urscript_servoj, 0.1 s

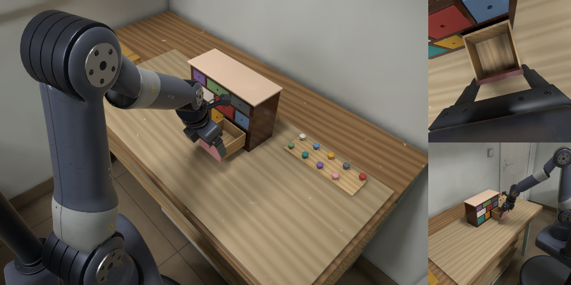R joints -30 23 105 -12 33 29, 446 197 80, 34 7 -94, 18 -98 0, 93. Torso joints 398. Base. Camera 116 -354 747, 37 59 -72, 85 -52 1
servoj([-0.5289, 0.3970, 1.8377, -0.2091, 0.5824, 0.5038])
rq_move(39)
set_torso([0.398])
set_base([0.000, 0.000, 0.0000])

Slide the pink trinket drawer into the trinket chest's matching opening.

servoj([-0.5287, 0.4013, 1.8348, -0.2101, 0.5807, 0.5043])
rq_move(61)
set_base([0.000, 0.000, 0.0005])
